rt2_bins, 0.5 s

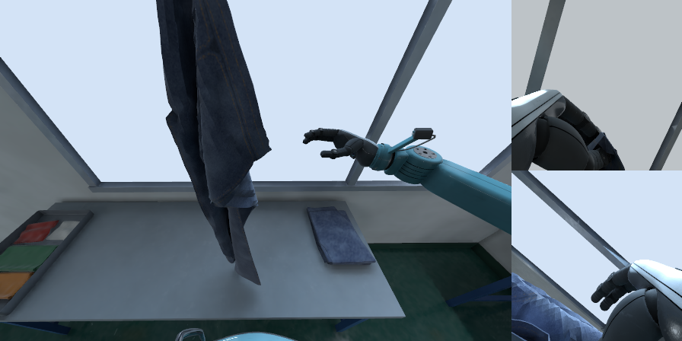R 451 -148 797, -27 96 4, 96 27 0, 62, tips 15 9 124, 21 85 126, 4 85 126. L 464 92 1131, 20 -89 -42, -98 -14 -17, 0, tips 15 -42 122, 19 -56 125, 4 -56 124. Base. Head 0 40. Camera 95 0 1014, 77 0 -64, 0 -100 0

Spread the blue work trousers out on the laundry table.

0 116 180 137 128 128 146 105 128 130 128 128 126 128 128 126 128 128 128 128 128 128 128 255 128 128 128 128 128 128 128 128 128 128 128 128 128 128
